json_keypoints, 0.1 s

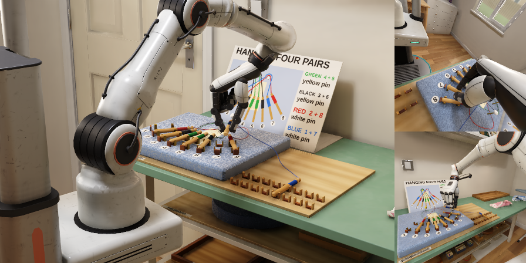R 568 176 123, -10 -9 -99, -65 76 0, 0, tips 22 53 176, 22 82 178, 9 64 88, -15 61 80, -31 59 72. Camera -602 -1124 713, 60 73 -33, 78 -63 0
{"arm": {"points": [579.7, 186.5, 241.6, 574.1, 168.4, 122.7, 561.1, 183.5, 122.7], "thumb": [22.1, 53.2, 176.4], "index": [22.4, 81.9, 178.4], "middle": [9.3, 64.3, 88.4], "ring": [-14.6, 60.8, 79.7], "little": [-31.0, 59.4, 72.4]}}

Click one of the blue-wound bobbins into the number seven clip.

{"arm": {"points": [566.1, 200.7, 225.7, 561.1, 183.2, 106.6, 547.5, 198.0, 106.7], "thumb": [24.5, 68.2, 171.4], "index": [24.9, 67.8, 173.2], "middle": [9.2, 64.4, 88.4], "ring": [-14.9, 60.6, 80.1], "little": [-30.1, 58.5, 72.9]}}
